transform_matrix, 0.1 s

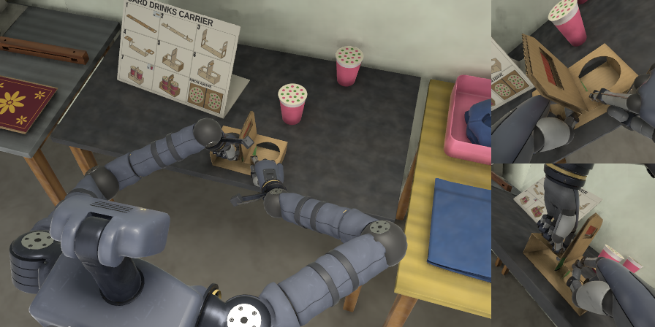R 577 -76 843, 30 25 -92, 85 36 38, 0, tips 33 78 95, 29 110 121, 5 40 64, -10 37 59, -22 37 54. L 591 20 855, -22 -6 -97, -97 -6 22, 0, tips 32 -79 94, 28 -109 121, 5 -40 64, -10 -38 59, -22 -38 54. Base. Camera -233 -377 2104, 55 23 -81, 33 -94 -4
right matrix: -0.428 0.851 0.304 0.577 0.897 0.361 0.255 -0.076 0.107 0.382 -0.918 0.843; gripper: 0.000; thumb: 0.033 0.078 0.095; index: 0.029 0.110 0.121; middle: 0.005 0.040 0.064; ring: -0.010 0.037 0.059; little: -0.022 0.037 0.054
left matrix: 0.067 -0.973 -0.219 0.591 -0.997 -0.056 -0.056 0.020 0.042 0.222 -0.974 0.855; gripper: 0.000; thumb: 0.032 -0.079 0.094; index: 0.028 -0.109 0.121; middle: 0.005 -0.040 0.064; ring: -0.010 -0.038 0.059; little: -0.022 -0.038 0.054
base: 0.000 0.000 0.000

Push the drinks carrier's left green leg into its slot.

right matrix: -0.428 0.854 0.294 0.577 0.897 0.364 0.250 -0.076 0.106 0.371 -0.923 0.840; thumb: 0.033 0.078 0.094; index: 0.028 0.106 0.122; little: -0.022 0.038 0.054
left matrix: 0.055 -0.986 -0.160 0.592 -0.997 -0.046 -0.058 0.018 0.050 0.162 -0.985 0.854; thumb: 0.032 -0.078 0.095; index: 0.030 -0.109 0.121; ring: -0.010 -0.037 0.059; little: -0.022 -0.038 0.055
